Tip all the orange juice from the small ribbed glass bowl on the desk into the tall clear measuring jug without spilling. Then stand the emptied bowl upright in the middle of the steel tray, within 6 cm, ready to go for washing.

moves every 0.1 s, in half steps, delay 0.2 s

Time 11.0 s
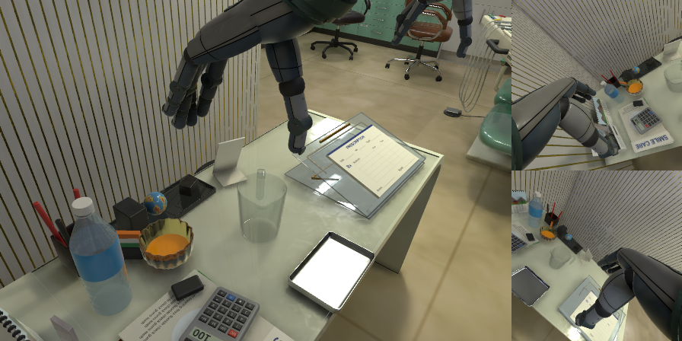C535 R581544415499600500413499550093t515490622i521603619m504605623r487605619l472601598e665554422 L498542326500600500587500451093t515510622i521397619m504395623r487394619l472398598e599520323

hold
L497502501
L491510504500498500500
L481522510e491500500
L470538517501496498500e485498494
L457554524501494498500e478498494
L449570529500492500500e474498497
L445582536499492502500e470500497
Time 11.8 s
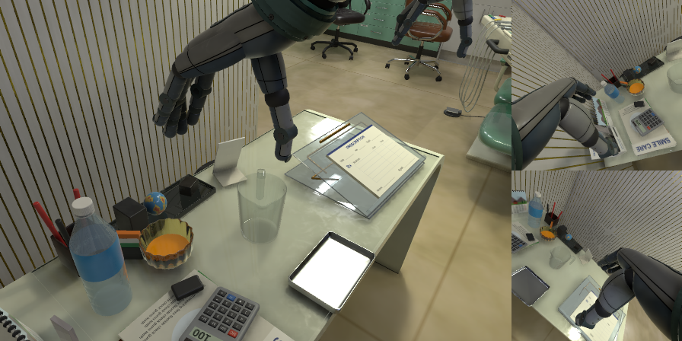C535 R581544415499600500413499550093t515490622i521603619m504605623r487605619l472601598e665554422 L493548329501600500588500453093t515510622i521397619m504395623r487394619l472398598e595520323

L445590540499494506500e465500496
L446602547498494508500e464502495
L452608553500496509500e460504493
L460606558500500512500e458504492
L470604566499502513500e458506492
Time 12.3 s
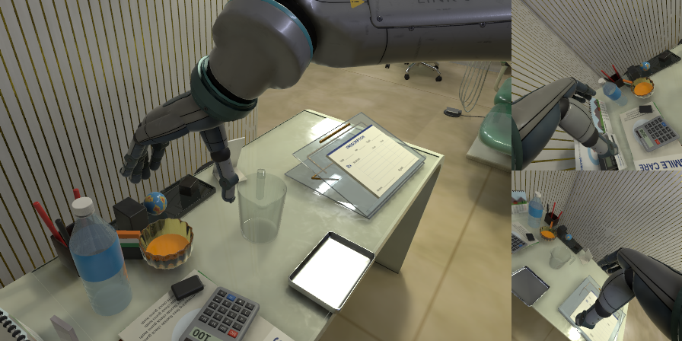C535 R581544415499600500413499550093t515490622i521603619m504605623r487605619l472601598e665554422 L479569339498600499591501458093t515510622i521397619m504395623r487394619l472398598e587520322

L480598571503504515500e458506492
L492588576506508517500e459508491
L501576579509510517500e460508489
L509562577509510517500e465510489
L515548571512510516500
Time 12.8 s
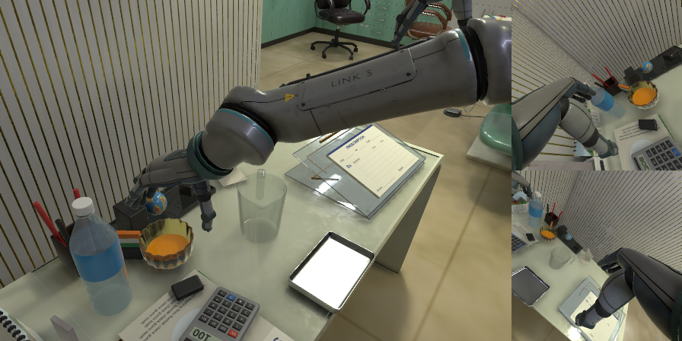C535 R581544415499600500413499550093t515490622i521603619m504605623r487605619l472601598e665554422 L471599359485599502588514455093t515510622i521397619m504395623r487394619l472398598e573522320

L520538566514510512500
L520528557514508512500
L519518548513506510500
L515510534510506506500
L510506519507504504500
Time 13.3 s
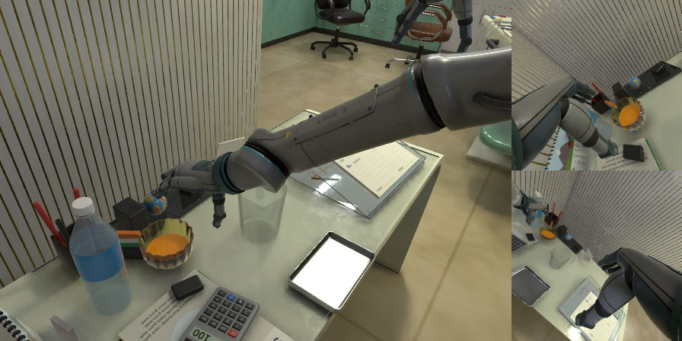C535 R581544415499600500413499550093t515490622i521603619m504605623r487605619l472601598e665554422 L475610378473595514581530450093t515510622i521397619m504395623r487394619l472398598e566524317

L504502509
hold
hold
hold
L497516501t500498500i500502501m500502500r500502500l500502501
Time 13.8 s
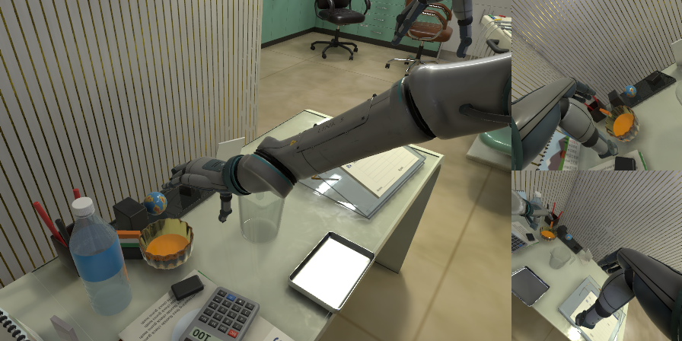C535 R581544415499600500413499550093t515490622i521603619m504605623r487605619l472601598e665554422 L477611382471594519579534450093t515510622i521397619m504395623r487394619l472398598e564525316

L494536503t500488500i500511503m500512500r500512500l500508504
L487562506m500512500r500512500e461524517
L483578509t500489500i500510503m500512500r500511500l500506503e450536522
L482588511t500488500i500508502m500512500r500511500l500506502e443544520
L485584510t500489500i500510501m500512500r500511500l500507503e444548517
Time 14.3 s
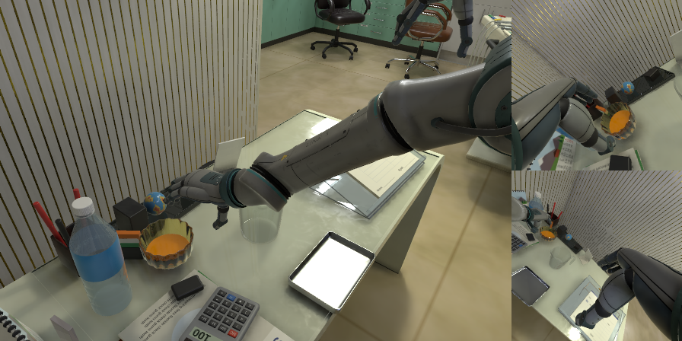C535 R581544415499600500413499550093t515490622i521603619m504605623r487605619l472601598e665554422 L474623383471594518579534449076t515498622i521407622m504407623r488407620l472406602e556530319

L487564506t500491500i500505501m500505500r500504500l500507503
L493544505i500504500m500504500r500504500l501506502
L496520502t500502500i500502500l501503501
Lt500502500l500503501
Lt500499500i500502500
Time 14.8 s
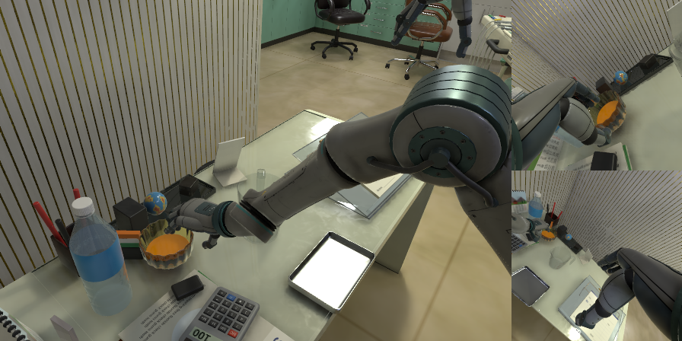C535 R581544415500600500413499550093t515490622i521603619m504605623r487605619l472601598e665554422 L471638385471594518579534449054t515487622i521417623m504418623r488417620l473416606e546539323

Lt500496500i500501500m500501500
L500504500t500496500i500502500m500505500r500504500l500504501
L495516504t500490500i500509500m500505500r500510500l500505501
L488532509m500506500r500505500l500505501
L481548512i500507500m500505500r500506499l500505501
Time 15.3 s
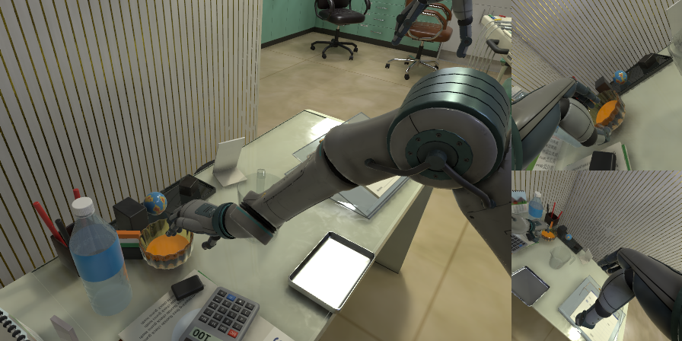C535 R581544415499600500413499550093t515490622i521603619m504605623r487605619l472601598e665554422 L471640385471594519579534449046t515483622i521421623m504423623r488422620l472420607e545540323

L481556512t500494498i500500499m500506499l500504501
L485546510t502477492i500510498m500509498
L490530506t500496499i500505500m500502500r500501500
L496514502t501491498i500509499m500502500
Lt499514504i500496501m500496501
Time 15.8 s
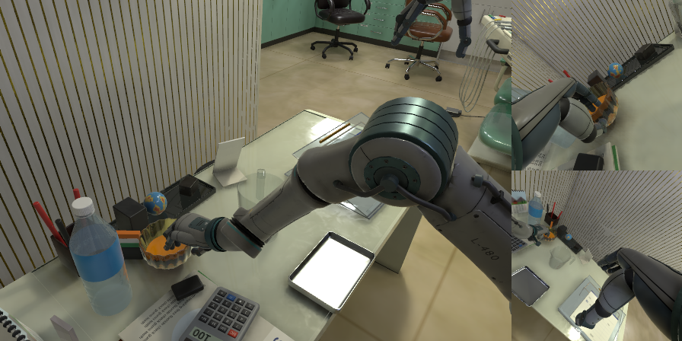C535 R581544415500600500413499550093t515490622i521603619m504605623r487605619l472601598e665554422 L467652388472594518579534449016t516464618i521433622m504433622r488428619l472426608e539550327

L500500500t499511503
Lt499510502
Lt500496500i500505500m500505500r500504500l500504500
L500502500t500494500i500507500m500505500
L500504500i500508499m500505500r500504500l500504500
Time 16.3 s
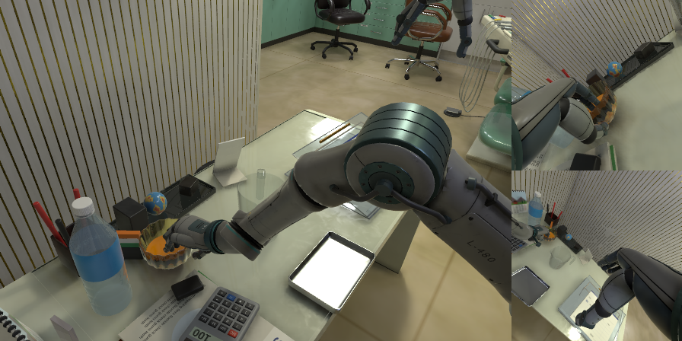C535 R581544415499600500413499550093t515490622i521603619m504605623r487605619l472601598e665554422 L467652388471594519579534449032t515476622i521429623m504429623r488428619l472426608e539551327

L500504500t500496500i500507499m500505500r500504500l500505500
Lt500496500m500505500r500504500l500505500
Lt500496500m500505500r500504500l500505500
Lt500496500i500504499m500505500r500504500l500505500
Lt500496500i500504499m500505500r500504500l500505500
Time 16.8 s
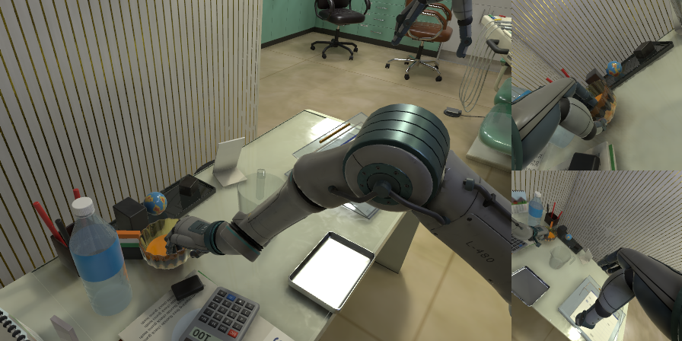C535 R581544415499600500413499550093t515490622i521603619m504605623r487605619l472601598e665554422 L467653388471594519579534449013t515467622i521441622m504439623r488436619l472435608e538551328

Lt500496500m500505500r500504500l501500500
Lt500501500i500498500m500505500r500504500l500499500
Li500497501m500505500r500504500
Lt501488495i500503499m500502498r500507500l500502500
Lt503471487i499514496m500505497l500503500
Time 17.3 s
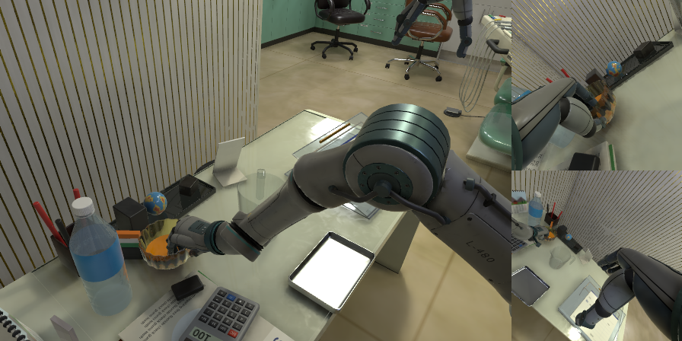C535 R581544415499600500413499550093t515490622i521603619m504605623r487605619l472601598e665554422 L467653388471594518579534449006t516465622i521443622m504446623r488442619l473436608e539551328

Lt505463479i499520493m501508495l500504500
Lt503472485i499516494m500505497l500506499
Lt503471484i499516493m500506497r501505498l500506499
Li498516494l500504499
Lt502469482i498517493l500501500
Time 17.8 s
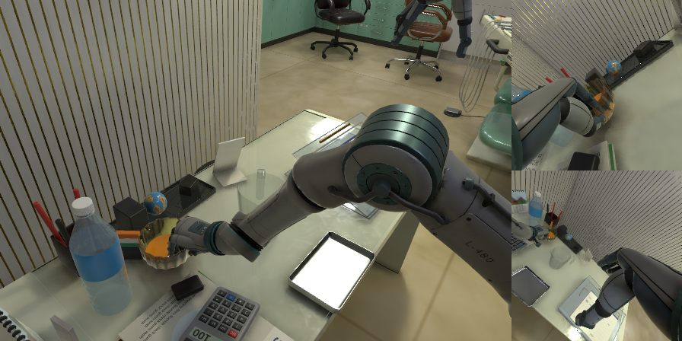C535 R581544415500600500413500550093t515490622i521603619m504605623r487605619l472601598e665554422 L467653388472594518579534449000t517461621i522444621m504449621r488448619l473440608e538551328

L500496500i499519492l500499500
L500492500t503468482i502520492m501507497r500502499
L500486500
L500478500t503466480r500503499
L502472501
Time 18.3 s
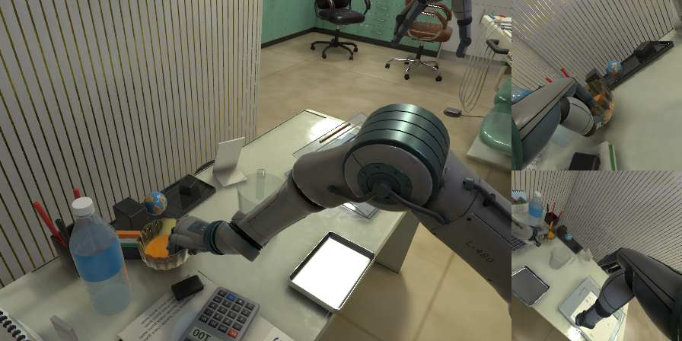C535 R581544415500600500413500550093t515490622i521603619m504605623r487605619l472601598e665554422 L467652388472594518579533449000t517460621i520444621m504449621r488448619l473440607e539551327

L502466501t503464476i500523490m501509495r501504498
L503474499t503462474i500525489m501510494r501505498
L500486500501500503500
L500496500
Li499523490
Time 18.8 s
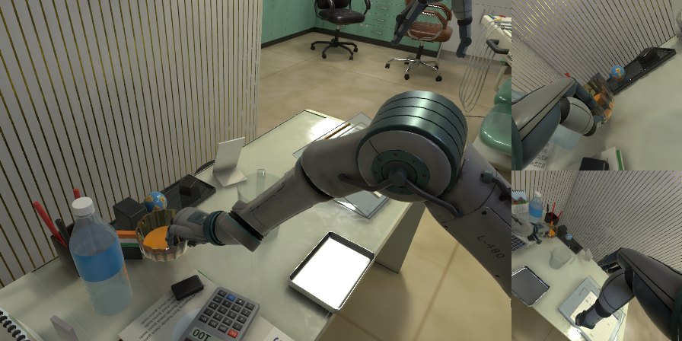C535 R581544415499600500413499550093t515490622i521603619m504605623r487605619l472601598e665554422 L467647388472594518579534449000t518460621i520445621m508450621r488449619l473440607e541547326

hold
L503492499501502503500
L503486502499506502500
L507476504499514502500
L509468505501520503500i498521490m497510494l500501500
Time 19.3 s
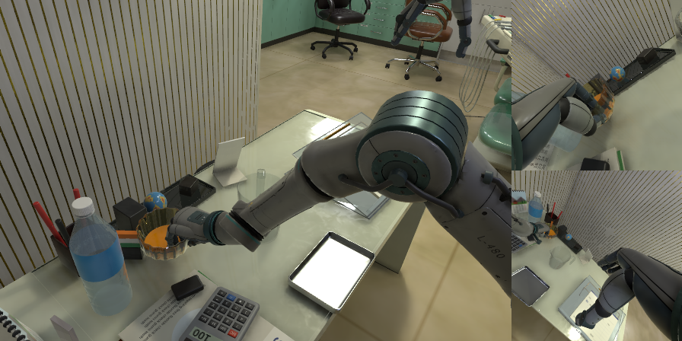C535 R581544415500600500413500550093t515490622i521603619m504605623r487605619l472601598e665554422 L467646389472594519578534448000t518460621i521445621m508450621r488449619l473439607e541546325

L512458507500526500500
L513450510500532500500
L515444511499538502500
L516444512499538502500t501462474i498523490l501502500
L515440511499538502500
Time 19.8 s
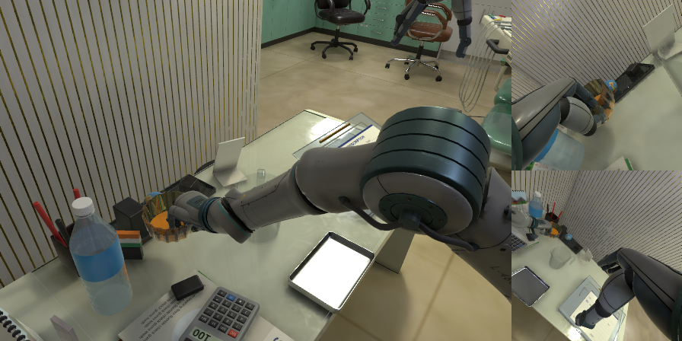C535 R581544415499600500413499550093t515490622i521603619m504605623r487605619l472601598e665554422 L471635391478594524561533428000t518460621i521444621m508450621r488449619l474439608e537545308

L515442511500538500500
L516442512500540500500m497511494l501504499
L516444512499538502500
L517448514500538504500
L521456519501536507500r500505498l499500500
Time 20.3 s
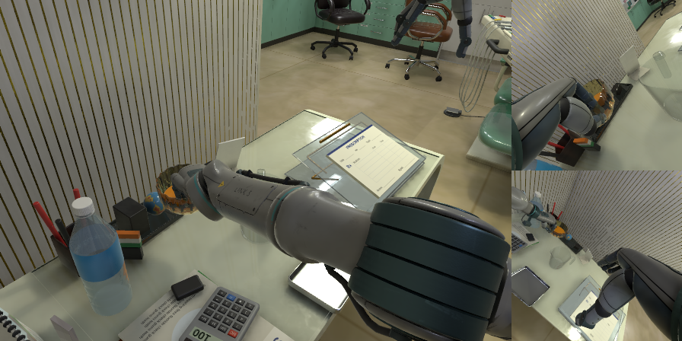C535 R581544415500600500413500550093t515490622i521603619m504605623r487605619l472601598e665554422 L475620395487595528532531410000t518460621i521445621m508450621r488449619l474442607e532555291

L523466524501534510500
L527474529501534514500
L529484530501532519500m498511493r501505498l501500500
L531490534502530522500
L535492531502526524500t501462474m499510494l499500500
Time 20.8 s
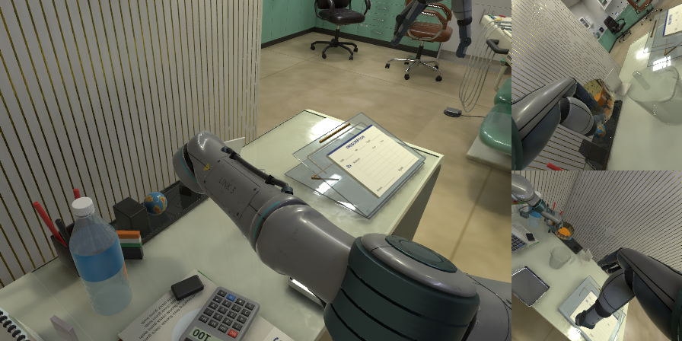C535 R581544415500600500413500550093t515490622i521603619m504605623r487605619l472601598e665554422 L482612402486594531497531405000t518460621i521445621m506450621r487449619l474441607e529562291

L536494522504522525500i499522490m502506497l499501500
L536494514504516530500
L536498505505510532500
L537498500508504534500t500462475m500509495r501506497
L532502495510502535500
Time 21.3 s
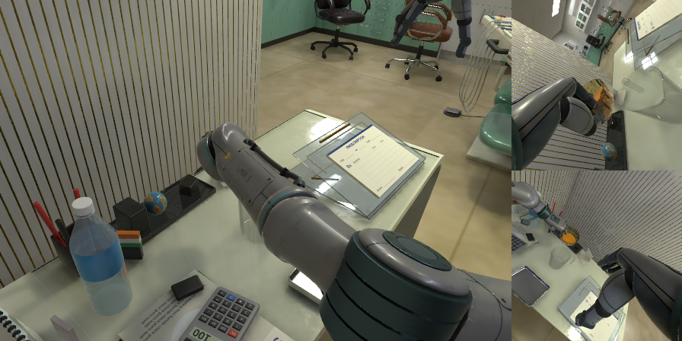C535 R581544415500600500413500550093t515490622i521603619m504605623r487605619l472601598e665554422 L490612408468587536471528408000t518459621i520444621m505449622r488449619l473441608e529560291

L528504495510500535500
L523506497508500534500t505460473i500524489m503511495r501505498
L517504498506500533500
L513506498507500532500
L508506498508500530500
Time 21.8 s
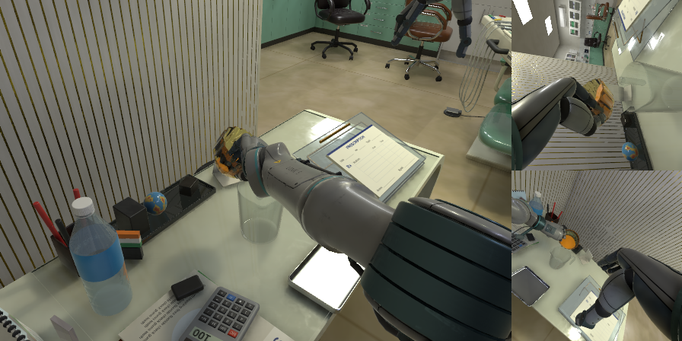C535 R581544415500600500413500550093t515490622i521603619m504605623r487605619l472601598e665554422 L496613407442570542462523410000t519459621i520445621m506450622r488449619l473441608e536547291

L504506498508500527500e524468534
L503506499506500526500
L503504499506498526500
L505504498506498526500e513484533
L505504498506500526500
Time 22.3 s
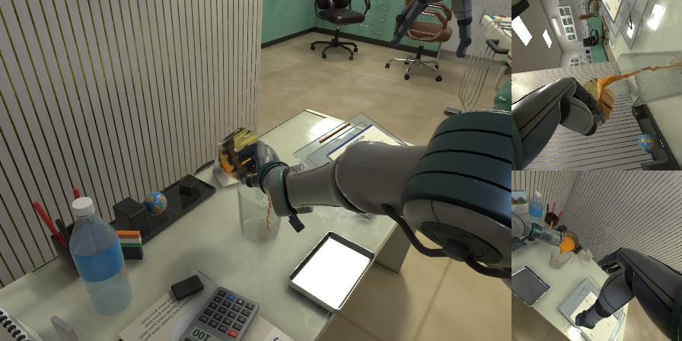C535 R581544415500600500413500550093t515490622i521603619m504605623r487605619l472601598e665554422 L496614407426549545457517411000t519459621i520445621m507450622r488449619l473440608e543538302

L505504498506500526500
L505506498507500525500
L505504498507500525500
L506502497506500526500
L508502498508500527500
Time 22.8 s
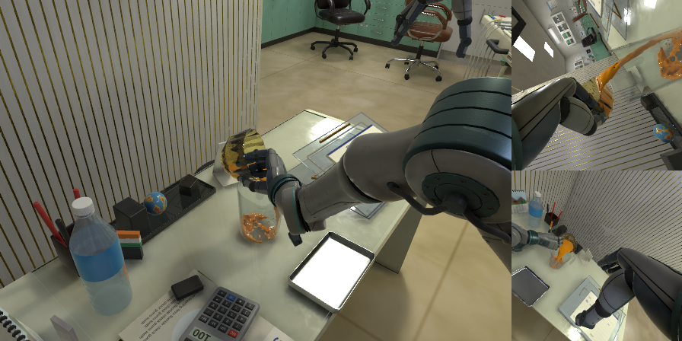C535 R581544415500600500413500550093t515490622i521603619m504605623r487605619l472601598e665554422 L497615407416528547453510412000t519459621i520445621m507450622r488449619l473441608e545537309

L508502498507498529500
L508500498507498529500
L510500499508500530500
L510500499507500532500
L508500498506500533500
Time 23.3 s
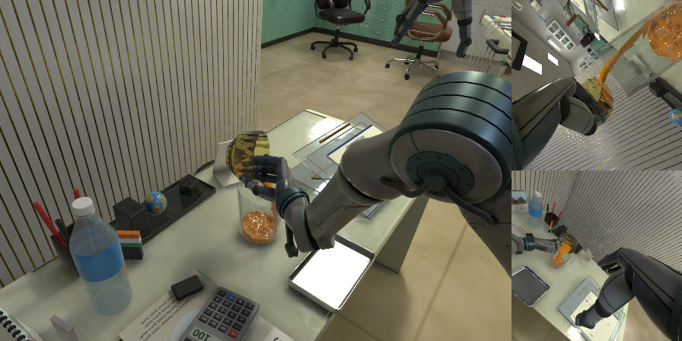C535 R581544415500600500413499550093t515490622i521603619m504605623r487605619l472601598e665554422 L500614406412501548452501412000t519459621i520445621m507449623r488449619l473441608e544539317

L508498498507500532500
L508498498507500529500
L505500498504500521500
L505500498504500514500
L503498499502500508500
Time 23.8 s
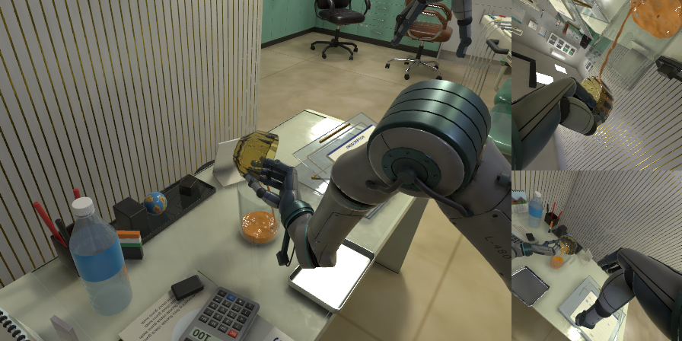C535 R581544415500600500413499550093t515490622i521603619m504605623r487605619l472601598e665554422 L502613406416475548453492412000t519459621i520445621m507449623r488449619l473441608e543544324

hold
hold
hold
hold
hold
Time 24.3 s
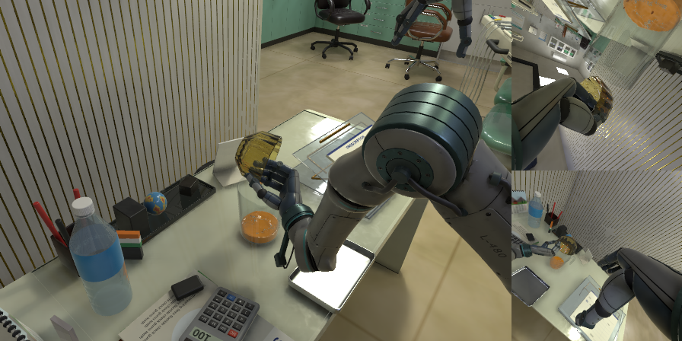C535 R581544415500600500413499550093t515490622i521603619m504605623r487605619l472601598e665554422 L502613406417472548453491412000t519459621i520445621m507449623r488449619l473441608e542545325

hold
hold
hold
L498498499500498496500
L497498501500500488500
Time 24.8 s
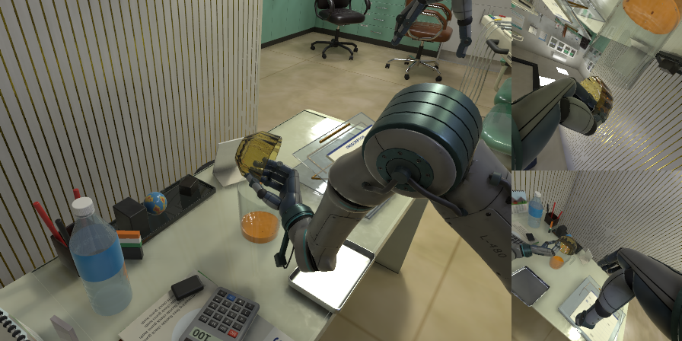C535 R581544415500600500413500550093t515490622i521603619m504605623r487605619l472601598e665554422 L502613406417472548453491412000t519459621i520445621m507449623r488449619l473441608e542545325

L495496502499500481500
L490494501498500476500
L489494503494500469500e507480467
L489494503494500467500
L490492501495502465500
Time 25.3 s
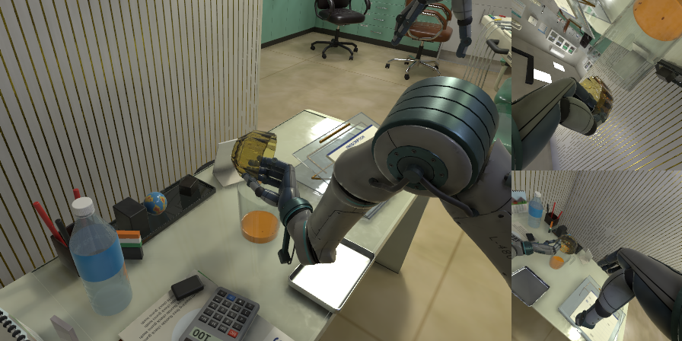C535 R581544415499600500413500550093t515490622i521603619m504605623r487605619l472601598e665554422 L500613406413487548452497412000t519459621i520445621m507449623r488449619l473441608e543542322

L492492498493502464500
L505494491489504466500
L520494481487508470500m498512493r501506497
L536494470486512472500
L545492466484512472500
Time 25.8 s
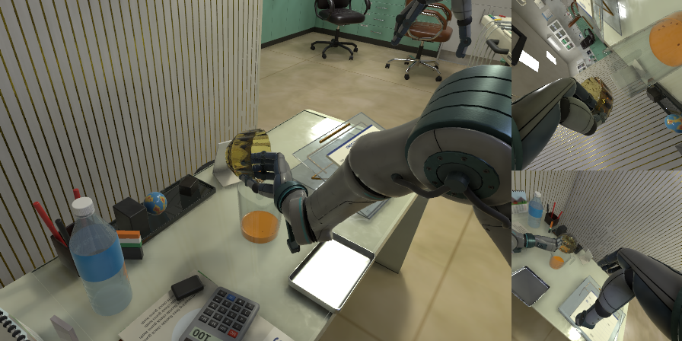C535 R581544415500600500413500550093t515490622i521603619m504605623r487605619l472601598e665554422 L500613404416523549450505413000t519459621i520445621m507449623r488449619l473441608e548535309

L544494467485512478500
L539496472488512481500e522484457
L537498471488512481500e571452524
L544498467485514478500e620434584
L554496466483514474500e633448598
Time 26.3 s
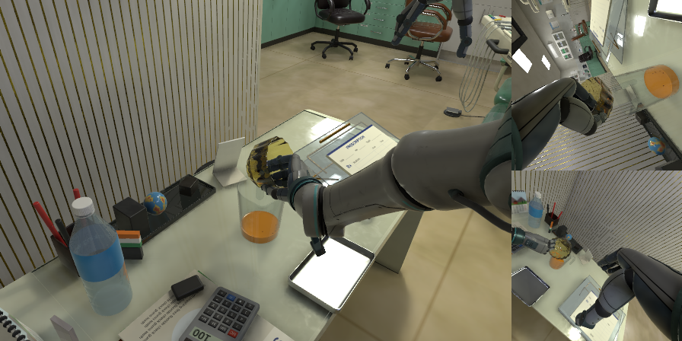C535 R581544415500600500413500550093t515490622i521603619m504605623r487605619l472601598e665554422 L512613395429546553442505419000t519459621i520445621m507450622r488449619l473441607e557527300

L556496463481514473500e616472584
L553498459482516471500e597490569
L550500460482516471500e573500553
L552500461480516470500r501504498l501501500e555504541
L549506466480516470500e525502521
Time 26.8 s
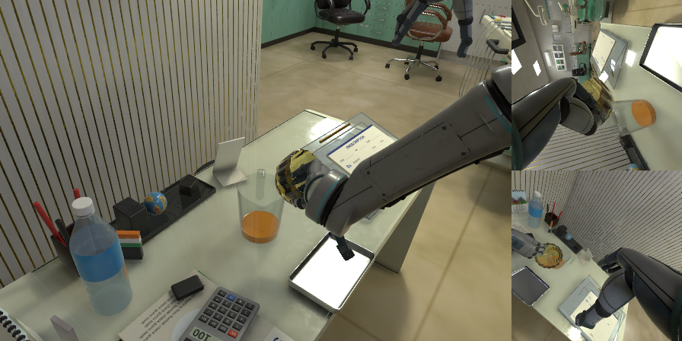C535 R581544415500600500413500550093t515490622i521603619m504605623r487605619l472601598e665554422 L527613385451571551433507426000t520459621i520445621m507450622r488449619l473441607e587519320

L545518470482516471500
L532534477482516471500l500502500
L522548482482516471500
L516558488482516471500
L514560492481516473500
